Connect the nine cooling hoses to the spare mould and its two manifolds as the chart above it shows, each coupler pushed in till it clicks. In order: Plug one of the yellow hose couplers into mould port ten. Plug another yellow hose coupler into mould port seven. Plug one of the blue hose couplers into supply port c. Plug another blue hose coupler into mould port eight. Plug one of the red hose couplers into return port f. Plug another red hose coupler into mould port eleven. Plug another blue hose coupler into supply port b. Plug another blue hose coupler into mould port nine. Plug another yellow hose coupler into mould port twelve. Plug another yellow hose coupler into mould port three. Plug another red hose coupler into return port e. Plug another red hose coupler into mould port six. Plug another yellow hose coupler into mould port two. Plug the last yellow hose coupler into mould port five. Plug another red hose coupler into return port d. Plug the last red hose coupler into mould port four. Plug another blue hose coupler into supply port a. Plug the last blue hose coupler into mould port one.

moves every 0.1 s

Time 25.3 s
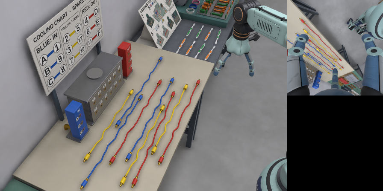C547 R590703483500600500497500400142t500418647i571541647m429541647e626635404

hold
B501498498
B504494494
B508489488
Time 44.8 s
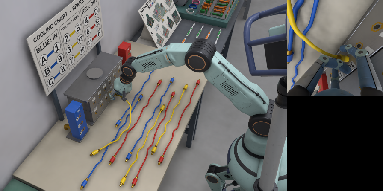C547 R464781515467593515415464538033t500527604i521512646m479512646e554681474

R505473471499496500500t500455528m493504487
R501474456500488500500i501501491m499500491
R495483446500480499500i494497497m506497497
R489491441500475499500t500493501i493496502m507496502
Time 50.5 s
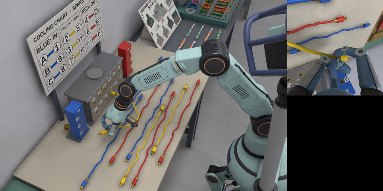C547 R461762446459589479421454459016t500528602i510501631m490501631e563665452

R525462519498518505500
R524468523498522504500
R519480525499524501500
R512494526500525499500
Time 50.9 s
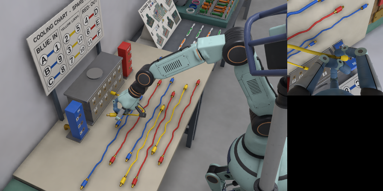C547 R470749454449585489417447483016t500528602i510501631m490501631e579654452

R505505526501525497500
R499512527500525495500
R490523527500523494500
R482534527499521493500
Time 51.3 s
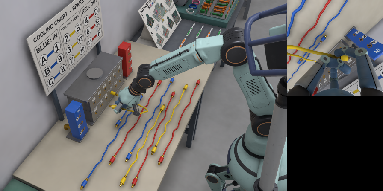C547 R472752466453588507414452515016t500528602i510501631m490501631e575656453

R475540524499517493500
R472543521499512494500
R475541515499507495500
R481537510499504497500
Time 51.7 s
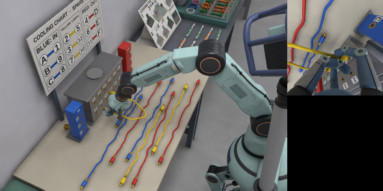C547 R460772477465593515415462536016t500528602i510501631m490501631e557671456

R486531507499502498500
R490523505
R494512502500501500500
R498504500
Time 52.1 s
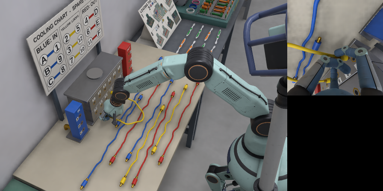C547 R455782479468594515415465538016t500528602i510501631m490501631e550680458

hold
hold
R496497499
R492494497
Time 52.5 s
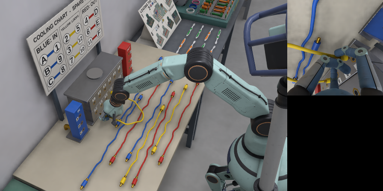C547 R455782479467593515415464538016t500528602i510501631m490501631e550680458

R492495498
R494497500
R497499500
R499499500
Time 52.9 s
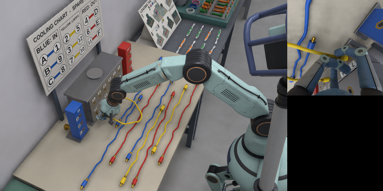C547 R452780478468593515415464538016t500528602i510501631m490501631e549681457

hold
hold
hold
R499501501
R499502503
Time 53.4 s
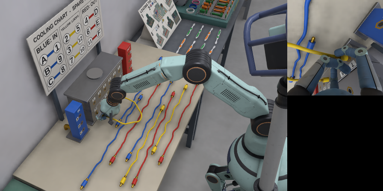C547 R452780479468593515415464538016t500528602i510501631m490501631e548681457

R498503504
R497503504
R497502504
R496500503
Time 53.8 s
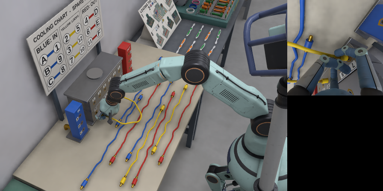C547 R451781480468593515415464538016t500528602i510501631m490501631e547683458

R496500502
R497500501
R497499501
R497500501
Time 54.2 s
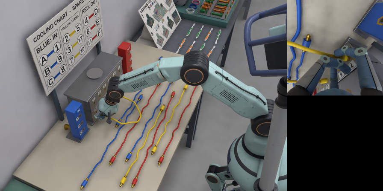C547 R450781481468593515415464538016t500528602i510500631m490500631e547684458

R496501501
R495500502
R494500503
R494500503
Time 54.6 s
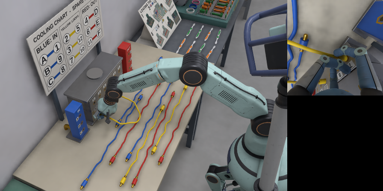C547 R448781481468593515415464538016t500528602i510498630m490498630e546685459

R493500503
R492500504
R492500504
R491500504
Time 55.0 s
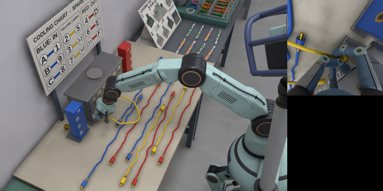C547 R446781482468593515415464538016t500528602i510496629m490496629e545687459

R491500504
R491500504
R500500500
hold
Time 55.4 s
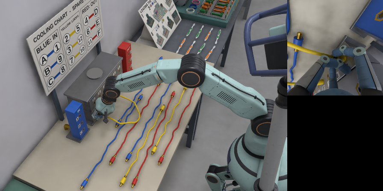C547 R446782482467593515415464538016t500528602i509497629m490497630e544688459

hold
hold
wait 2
R504498498
R509498496
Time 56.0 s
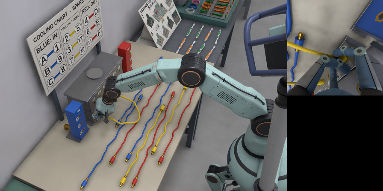C547 R447782482467593515415464538015t500528602i509499630m490499631e545687459

hold
R504499498
hold
hold
Ri507504505m495503503
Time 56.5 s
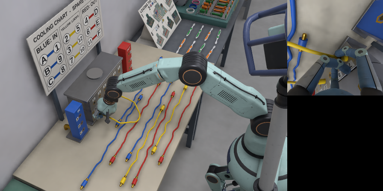C547 R448781481467593515415464538016t500528602i509503632m490503633e546685459

Ri515509507m486508505
Rt500500501i517512509m483512509
Ri515511508m484511508
Ri501502505m498503505
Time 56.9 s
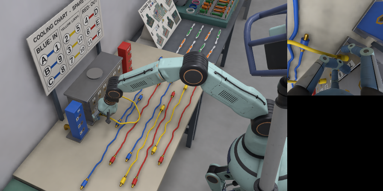C547 R449781481468593515415464538041t500528602i525514641m475514641e546685459

Ri495498503m505498503
Rt500500499i494497503m507496503
Rt500500498i496498503m504498503
Rm502499502
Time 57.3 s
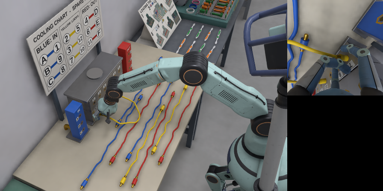C547 R448781481467593515415464538035t500528602i521512646m479512645e546685459

hold
Rt500500501
hold
R501498498t500489513i510506497m490506497
R504486488500498500500t500463528i508504486m493504486
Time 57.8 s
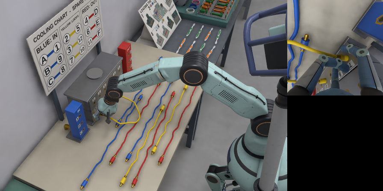C547 R449780480468593515415464538035t500523609i523514645m476514644e546685458

R506475475500495500500t500455528
R505475461500486500500i501500491m500500491
R501483454500477500500t500484506i494497497m506497497
R497490453499473499500i491495499m508495499
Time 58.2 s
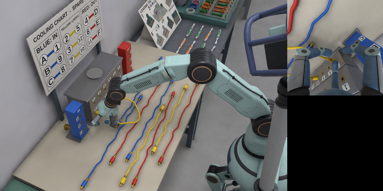C547 R450771463464593507408464515031t500482632i524513633m477513633e551677453

R495495456499472499500t500504497i493496496m506496496
R494498458499471499500t500499500i496498500m503498500
R494499459500472500500t500499501i496498501m503498501
R493500460500472500500i497499502m502499502
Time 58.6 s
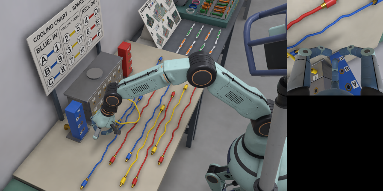C547 R448770446465594493408465480023t500483632i518510632m481510632e550677449

R493501461499472499500t500500499i498499499m502499500
R492502462499471500500t500508495i489494492m511494493
R492502461500471500500t500499500i499500500m502499500
R492502461500472500500t500498502
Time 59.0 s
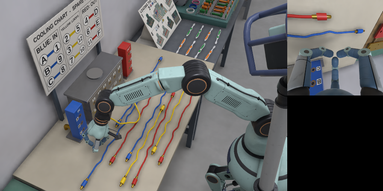C547 R445770426474594478428466440012t500485631i512507630m488507630e545683445

R490503458500472500500
R490506457500473500500
R490509457499475500500
R492511462499481500500i501500500
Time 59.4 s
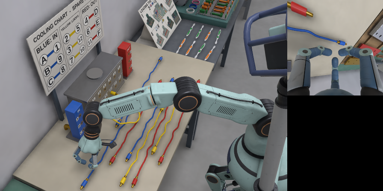C547 R442773407484594470456466417018t500482633i515509633m485508632e538697437

R494513471500489500500
R496508483500495500500
R498503495
hold
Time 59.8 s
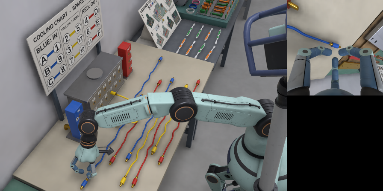C547 R440776401487594469462466414019t500482633i515509632m485508632e534706433

hold
Rt500504504
Rt500514504
Rt500520495
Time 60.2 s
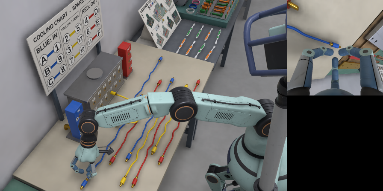C547 R440776401486594469462466414016t500487636i516509632m485508632e534706433

Rt500524484
Rt500524481
Rt500521480
Rt500518480
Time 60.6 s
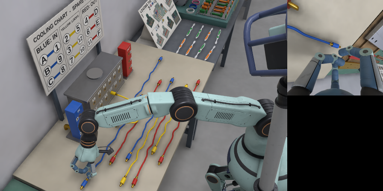C547 R440776401486594469462466414020t500520614i516509633m485508632e534706433

hold
hold
R499511501t500502497
R497521503500501500500
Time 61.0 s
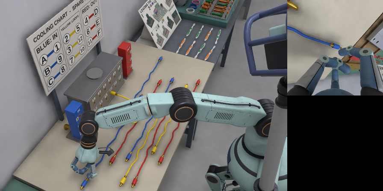C547 R440780402486594469462466414026t500528603i516509632m485508632e534707433

R497525503
R498524502
R500521501
R500516500
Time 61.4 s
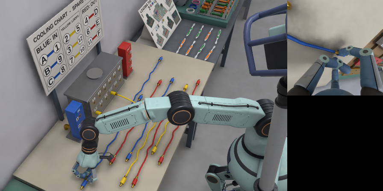C547 R440789402486594469461466414026t500528602i516509632m485508632e533712433

R501512500
R500508500t500500499
R500504500
hold
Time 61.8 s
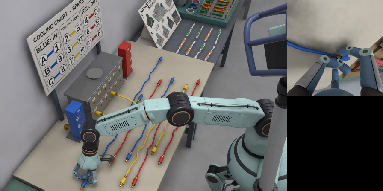C547 R440792402486594469461466414026t500528601i516509632m485508632e532713433

hold
hold
Rt500500501i491495502m509495502
Ri486492490m514492490
Ri485491488m515492488
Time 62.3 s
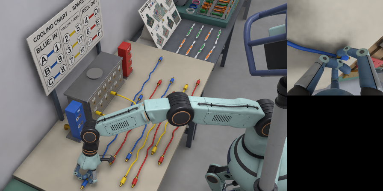C547 R440792402486594469461466414018t500528602i511504632m490503632e532713433

Ri485492487m515493487
Ri484496486m516497486
Rt500500499i482499486m518500486
Ri482501487m518502487
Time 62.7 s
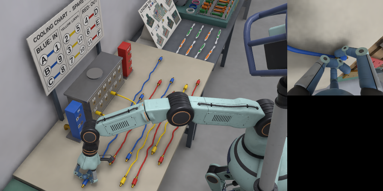C547 R440792402486594469461466414016t500528602i510501628m491500627e532713433

hold
hold
R501486501499501500500
R502472503498502501500
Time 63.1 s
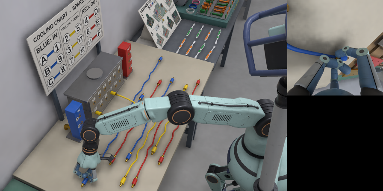C547 R440788402485594468460465415016t500528601i510502628m491502628e533711434

R504459507497503502500
R506453511496504502500
R508449517495507502500
R511448522496510502500
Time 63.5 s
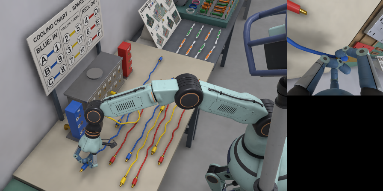C547 R442768408479591464455458421016t500528601i510503628m491502628e539694438

R513453528497515502500
R513459532497520502500
R512471532498524501500
R510481531500527500500
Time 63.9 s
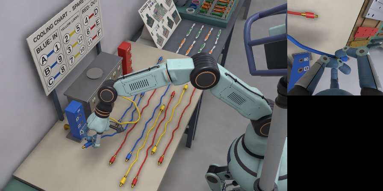C547 R447753420467589468436454438016t500528601i510503628m491502628e552675444

R507490527501527499500
R505494525501528498500
R505498523501527498500
R505500522501527498500
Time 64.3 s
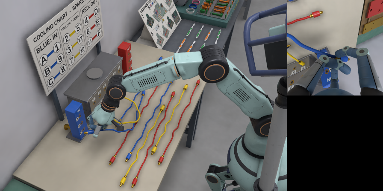C547 R449750434458590486414456473016t500528601i510503628m491502628e558668446

R505503522501527498500
R504506522501528498500
R503512521500528498500
R501518520500527498500
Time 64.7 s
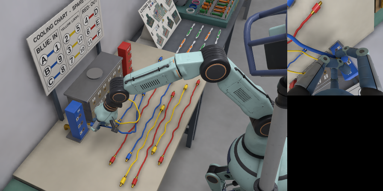C547 R451754444459591504409459510016t500528601i510503628m491502628e559668445

R497531517500525497500
R493544514500522496500
R490549511500515497500
R488547509499509498500
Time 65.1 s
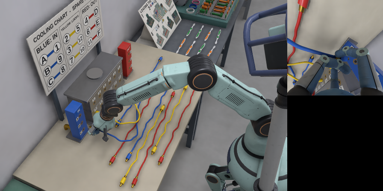C547 R448772450466593514414463535016t500528601i510503628m491502628e550677445

R489537507499504499500
R491527505500502500500
R495513502
hold
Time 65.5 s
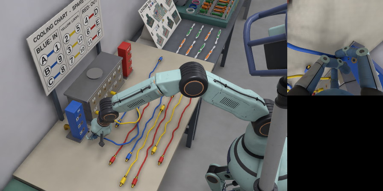C547 R444782452467593515415464538016t500528601i510503628m491502628e543686445

hold
hold
R495498499
R490496499
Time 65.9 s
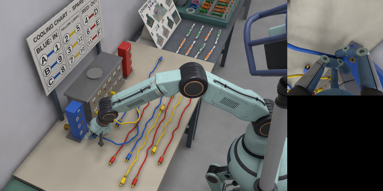C547 R443781451467593515415464538016t500528601i510503628m491502628e543687445

R489496501
R491498503
R495499503
hold
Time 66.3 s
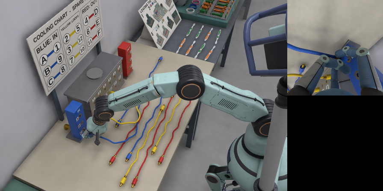C547 R440780452467593515415464538016t500528601i510503628m491502628e541690445

hold
hold
R500500501
R499501502
R498501503
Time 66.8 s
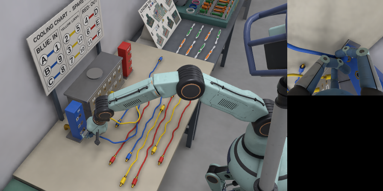C547 R440780452467593515415464538016t500528601i510503628m491502628e541690445

R497502504
R497502505
R496501504
R496499502
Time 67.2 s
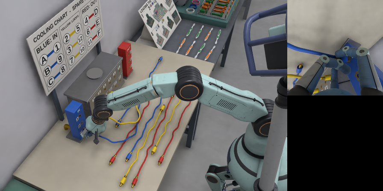C547 R438781454467593515415464538016t500528601i510503628m491502628e540692446

R497499502
R497500502
R497501502
R497502502
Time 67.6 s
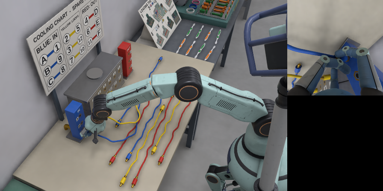C547 R437781455467593515415464538015t500528601i510502628m491502627e540693446

R496502503
R495501503
R493500503
R492500503
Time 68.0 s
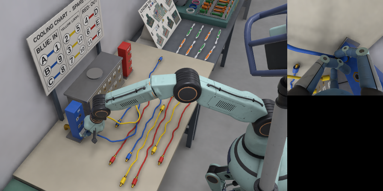C547 R436782455467593515415464538015t500528601i510501627m491500626e539695446

R492500504
R492500504
R500501500
hold
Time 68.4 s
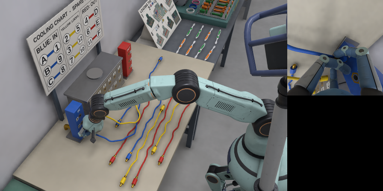C547 R435782456467593515415464538015t500528601i510500626m491500626e538696447

hold
hold
hold
hold
R505499498
